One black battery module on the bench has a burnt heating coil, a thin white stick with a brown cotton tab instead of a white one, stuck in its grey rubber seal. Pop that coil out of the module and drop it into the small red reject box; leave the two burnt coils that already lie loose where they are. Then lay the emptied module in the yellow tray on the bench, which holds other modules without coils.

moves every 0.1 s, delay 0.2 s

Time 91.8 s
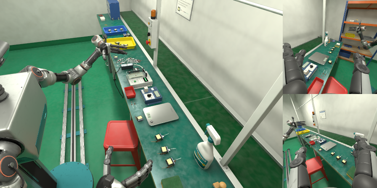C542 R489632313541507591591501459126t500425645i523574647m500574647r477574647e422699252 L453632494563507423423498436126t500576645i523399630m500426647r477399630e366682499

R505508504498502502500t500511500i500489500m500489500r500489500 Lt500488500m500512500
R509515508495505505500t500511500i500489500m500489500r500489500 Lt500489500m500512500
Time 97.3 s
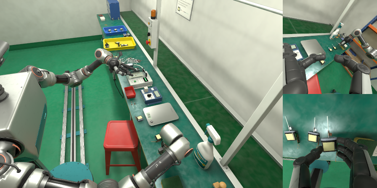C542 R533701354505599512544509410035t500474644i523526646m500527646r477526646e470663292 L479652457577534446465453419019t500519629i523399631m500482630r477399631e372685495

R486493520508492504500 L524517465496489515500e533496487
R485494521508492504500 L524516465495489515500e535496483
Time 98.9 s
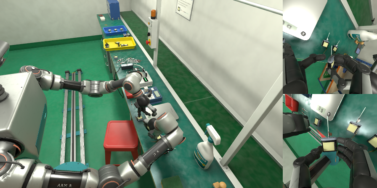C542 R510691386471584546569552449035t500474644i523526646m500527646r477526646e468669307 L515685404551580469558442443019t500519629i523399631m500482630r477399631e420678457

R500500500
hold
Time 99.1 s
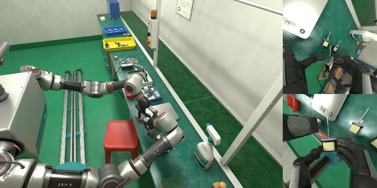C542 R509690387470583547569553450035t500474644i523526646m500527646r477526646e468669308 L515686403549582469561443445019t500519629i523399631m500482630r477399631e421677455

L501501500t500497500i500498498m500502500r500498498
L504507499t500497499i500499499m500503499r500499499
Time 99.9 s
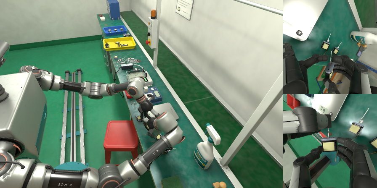C542 R509690387470583547569553450035t500474644i523526646m500527646r477526646e468669308 L518692402549581469561442446005t500513627i523401632m500491627r477401632e421678453

hold
Lt500497501i500499499m500502501r500499499
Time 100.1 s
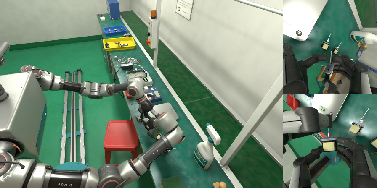C542 R509690387470583547569553450035t500474644i523526646m500527646r477526646e468669308 L518692401549581469561442446011t500516628i523398630m500486630r477398630e421678453

Lt500494500m500504500
L501499500m500505500
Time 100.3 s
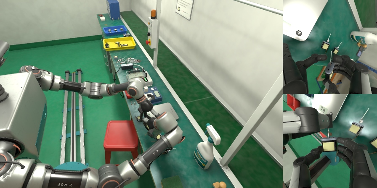C542 R509690387470583547569553450035t500474644i523526646m500527646r477526646e468669308 L518692402549581469561442446012t500516629i523397629m500486630r477397629e421678453

Lt500495500m500505500
Lt500496500m500505500
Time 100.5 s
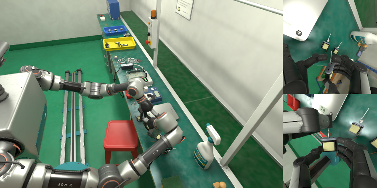C542 R509690387470583547569553450035t500474644i523526646m500527646r477526646e468669308 L519692402549581469561442446005t500512629i523397629m500489630r477397629e421678453

Lt500497500m500505500
Lt500496500m500504500
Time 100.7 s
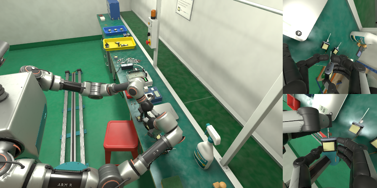C542 R509690387470583547569553450035t500474644i523526646m500527646r477526646e468669308 L519692401549581469561442446000t500510629i523397629m500492630r477397629e421678453

Lt500499499i500501501m500503499r500501501
Lt500497498i500506505m500505497r500506505
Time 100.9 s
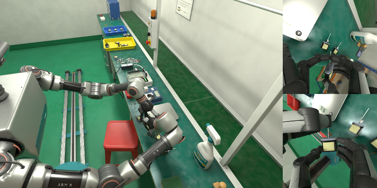C542 R509690387470583547569553450035t500474644i523526646m500527646r477526646e468669308 L519692401549581469561442446000t500509629i523397629m500494631r477397629e421678453

hold
Lt500497498i500506505m500505497r500506505
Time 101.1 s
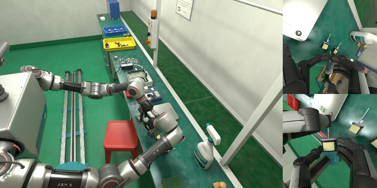C542 R509690387470583547569553450035t500474644i523526646m500527646r477526646e468669308 L519692401549581469561442446000t500508629i523399630m500494631r477399630e421678453

Li500506505r500506505
Li500506505r500506505
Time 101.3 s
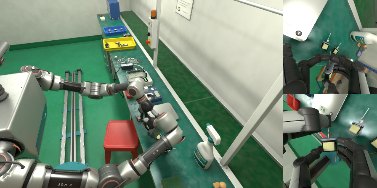C542 R509690387470583547569553450035t500474644i523526646m500527646r477526646e468669308 L519692401549581469561442446000t500508629i523403634m500494631r477403634e421678453

L501500501i500507505r500507505
Li500503502r500503502
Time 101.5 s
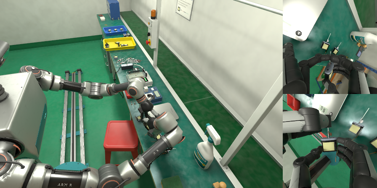C542 R509690387470583547569553450035t500474644i523526646m500527646r477526646e468669308 L519692401549581469561442446000t500508629i523406636m500494631r477406636e421678453

L501500501
Li500502501r500502501
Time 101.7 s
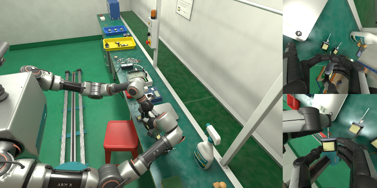C542 R509690387470583547569553450035t500474644i523526646m500527646r477526646e468669308 L519692402549581469561442446000t500508629i523410639m500494630r477410639e421678453

L500500501
Li500503502r500503502
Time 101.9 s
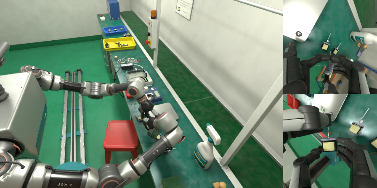C542 R509690387470583547569553450035t500474644i523526646m500527646r477526646e468669308 L519692402549581469561442446000t500508629i523410639m500494630r477410639e422678453

Li500503502m500505497r500503502
hold
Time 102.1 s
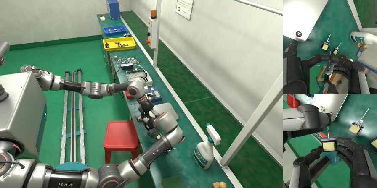C542 R509690387470583547569553450035t500474644i523526646m500527646r477526646e468669308 L519692402549581469561442446000t500508629i523412640m500494631r477412640e421678453

hold
Lt500498499i500499499m500503498r500499499
Lt500499499i500497498r500497498
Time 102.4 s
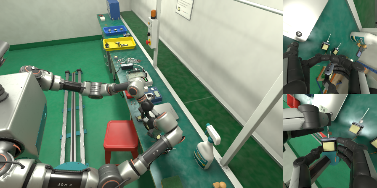C542 R509690387470583547569553450035t500474644i523526646m500527646r477526646e468669308 L519692402549581469561442446000t500508629i523414641m500494631r477414641e421678453

Li500496497m500502499
Li500495497r500496497
Li500495497r500495496
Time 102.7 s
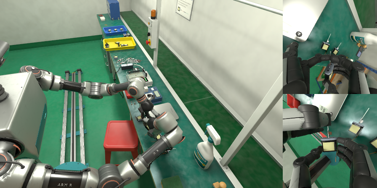C542 R509690387470583547569553450035t500474644i523526646m500527646r477526646e468669308 L519692402549581469561442446000t500508629i523412640m500494631r477412640e421678453

Lt500499500i500495496m500501499r500494496
Li500496497r500495496
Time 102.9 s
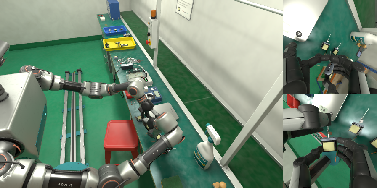C542 R509690387470583547569553450035t500474644i523526646m500527646r477526646e468669308 L519692402549581469561442446000t500508629i523408638m500494631r477410638e421678453

Li500496497r500496497
Lr500497498
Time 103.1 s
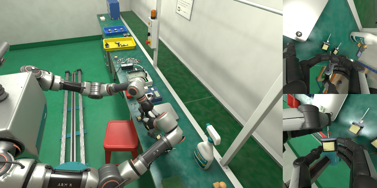C542 R509690387470583547569553450035t500474644i523526646m500527646r477526646e468669308 L519692402549581469561442446000t500508629i523407637m500494631r477406636e421678453

Li500498498
Li500498498r500499499
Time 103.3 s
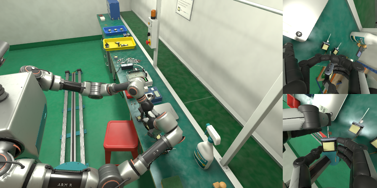C542 R509690387470583547569553450035t500474644i523526646m500527646r477526646e468669308 L519692402549581469561442446000t500508629i523403634m500494631r477403634e421678453

Li500499499r500499499
hold
Rt500529488i500481494m500480493 L502500503
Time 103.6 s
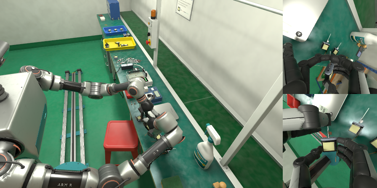C542 R509690387470583547569553450035t500474644i523526646m500527646r477526646e468669308 L519692402549581469561442446000t500508629i523402633m500494631r477403634e421678453

L505499506
L509499510e504496498
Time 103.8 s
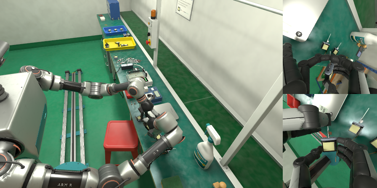C542 R509690387470583547569553450035t500474644i523526646m500527646r477526646e468669308 L519692402549581469561442446000t500508629i523402633m500494631r477402633e421678453

L512498514i500499500
L513498516
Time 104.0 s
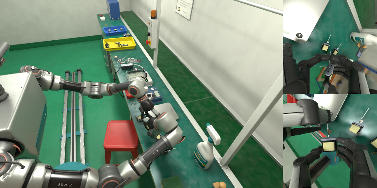C542 R509690387470583547569553450035t500474644i523526646m500526646r477526646e468669308 L520691403549581469561442446000t500508629i523402633m500494631r477402633e422677454

L512498515
L507500509i500499499
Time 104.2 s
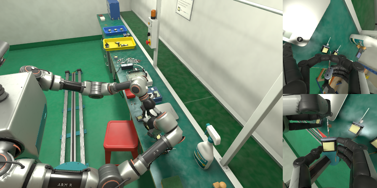C542 R509690387470583547569553450035t500474644i523526646m500526646r477526646e468669308 L524691407549581469561442445000t500508629i523401632m500494631r477402633e423675454

L502500503
hold
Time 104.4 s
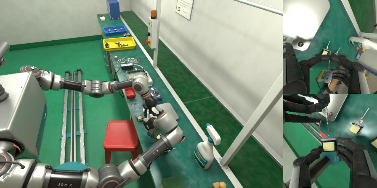C542 R509690387470583547569553450035t500474644i523526646m500526646r477526646e468669308 L526691410549581469561442446000t500508629i523402634m500494631r477402633e424674454

hold
L496500507500498501500m500502499
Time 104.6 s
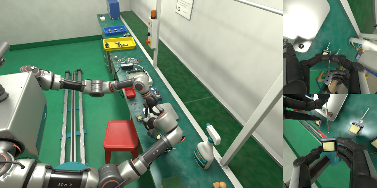C542 R509690387470583547569553450035t500474644i523526646m500526646r477526646e468669308 L526691411549581469561442446000t500508629i523402634m500494631r477402633e424674454

L491500516500496502500t500499499i500499499m500503498r500502502
L485501526500495503500i500500499r500504503
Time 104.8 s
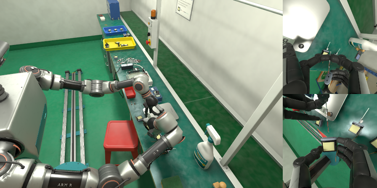C542 R509690387470583547569553450035t500474644i523526646m500526646r477526646e468669308 L526691411549581469561442446000t500508629i523402634m500494631r477402633e424674454

L480501535501493503500i500501500e484509522
L476501541501491504500e481510524
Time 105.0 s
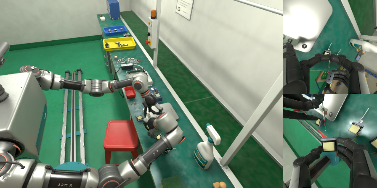C542 R509690387470583547569553450035t500474644i523526646m500526646r477526646e468669308 L523691415549582471564444448000t500508629i523403634m500494630r477402633e421675459

L475501543500490504500i500498499r500503502
L474501544500490505500r500503502
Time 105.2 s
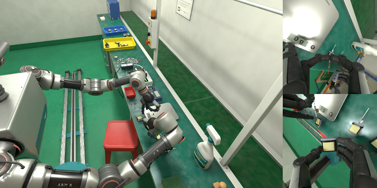C542 R509690387470583547569553450035t500474644i523526646m500526646r477526646e468669308 L518691424549583475568445452000t500508629i523406637m500494630r477406636e416677465

L474501545500491505500
L475501545500491505500
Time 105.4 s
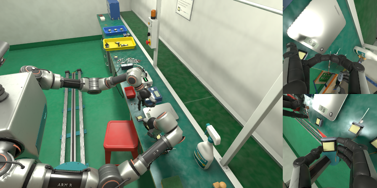C542 R509690387470583547569553450035t500474644i523526646m500526646r477526646e468669308 L512691434548585478574447457000t500508629i523406637m500494630r477407636e412679471

L475501545500490505500e479502522
L474501545500490505500i500501501e478502521
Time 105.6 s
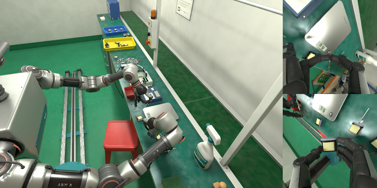C542 R509690387470583547569553450035t500474644i523526646m500526646r477526646e468669308 L506692444547587482578450463000t500508629i523404635m500494630r477408637e407679477

L474501545501490504500e478500522
L475501545501490504500e478498522
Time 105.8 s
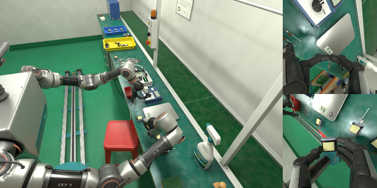C542 R509690387470583547569553450035t500474644i523526646m500526646r477526646e468669308 L502692451545588484582452468000t500508629i523404635m500494630r477408638e404679479

L475502545500491505500i500500499e478497520
L475504544500491505500
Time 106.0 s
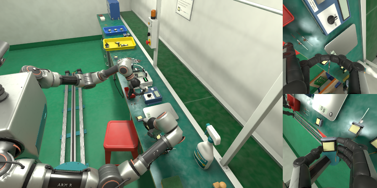C542 R509690387470583547569553450035t500474644i523526646m500526646r477526646e468669308 L495692464544589489586455476000t500508629i523405635m500494630r477408638e396679487

L475506543501491504500
L475513543501493503500
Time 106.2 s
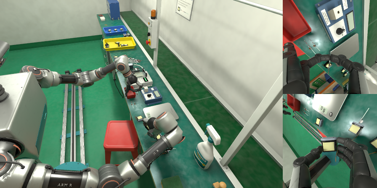C542 R509690387470583547569553450035t500474644i523526646m500526646r477526646e468669308 L489692474541591492589458482000t500508629i523406636m500494630r477408638e391679491

L477519541500495503500
L480524536500497502500e474505509
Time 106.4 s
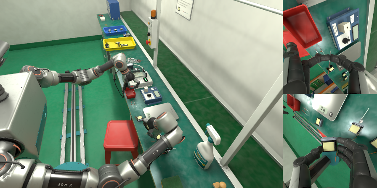C542 R509690387470583547569553450035t500474644i523526646m500526646r477526646e468669308 L483694484539592495591460488000t500508629i523408638m500494630r477408638e384678495

L483526530e476508505
L488522521
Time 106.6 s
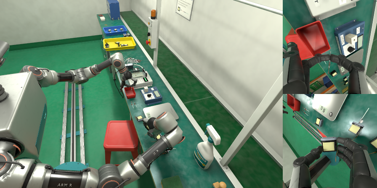C542 R509690387470583547569553450035t500474644i523526646m500526646r477526646e468669308 L478699493538593496592462491000t500508629i523409638m500494630r477408638e378679497

L492514513
L496507506
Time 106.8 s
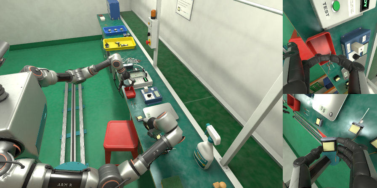C542 R509690387470583547569553450035t500474644i523526646m500526646r477526646e468669308 L474705499537593496592463491000t500508629i523409638m500494630r477408638e374681498

hold
hold
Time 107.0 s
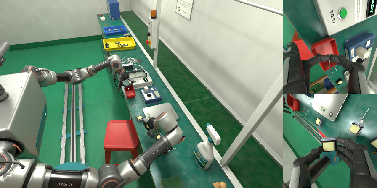C542 R509690387470583547569553450035t500474644i523526646m500526646r477526646e468669308 L473707501537593496592463491000t500508629i523409638m500494630r477408638e372681498

hold
R502499493500501499500 Li500498498m500502499
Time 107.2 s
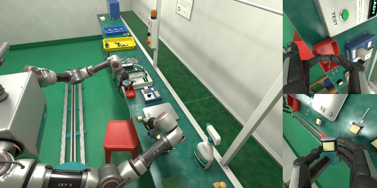C542 R509690387470583547569553450035t500474644i523526646m500526646r477526646e468669308 L473708501537593496592463491000t500508629i523409638m500494630r477408638e372681498

R505498485499502497500 Lt500500501i500499500m500501500
R509497474499504494500 Lt500501500m500499500
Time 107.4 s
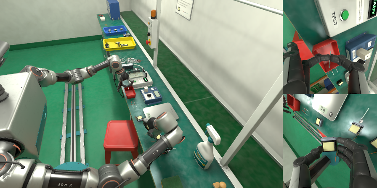C542 R509690386471583547569552450035t500474644i523526646m500526646r477526646e468669307 L473708501537593496592463491000t500508629i523409639m500494630r477408638e372681498

R512496465498506491500e497507470 Lt500502500m500498500
R513495458498506490500e495507466 Lt500503500i500499500m500497500
